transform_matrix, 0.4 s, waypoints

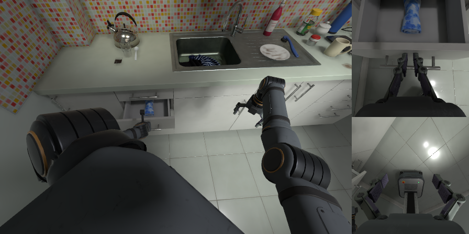R 621 22 837, 0 0 -100, 0 -100 0, 106. L 320 490 658, 42 49 -77, 74 -67 -3, 14. Camera 106 48 1422, 42 36 -83, 66 -76 0
right matrix: 1.000 0.000 -0.001 0.621 0.000 -1.000 -0.002 0.022 -0.001 0.002 -1.000 0.837; gripper: 0.106
left matrix: 0.529 0.739 0.417 0.320 0.556 -0.673 0.487 0.490 0.641 -0.025 -0.767 0.658; gripper: 0.014

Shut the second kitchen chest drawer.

right matrix: 1.000 0.000 -0.001 0.621 0.000 -1.000 -0.001 0.022 -0.001 0.001 -1.000 0.837
left matrix: 0.498 0.733 0.464 0.402 0.519 -0.680 0.518 0.572 0.695 -0.017 -0.719 0.659
